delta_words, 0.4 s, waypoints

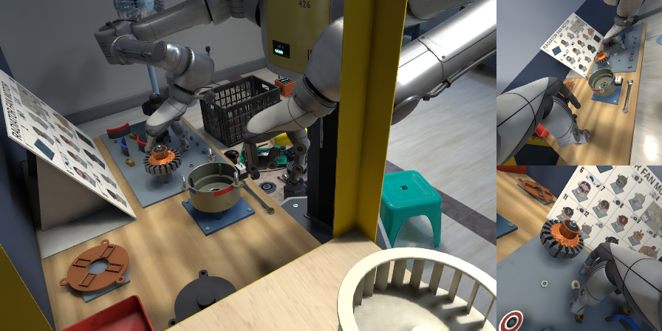R -245 540 855, -1 100 0, -88 -1 -48, 18, tips 16 26 122, 17 75 124, 7 47 80, -11 43 71. L 11 387 539, 0 100 0, 98 0 -19, 31, tips 13 -18 134, 16 -83 135, 7 -47 80, -11 -44 71. Base. Camera 553, -5 56 82, 100 8 0

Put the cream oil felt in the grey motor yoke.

R down 3 tipaway 0 close 1t500499500i500500500m500500500r500499500 L right 0 close 1t500500500i500500500m499501500r500501499
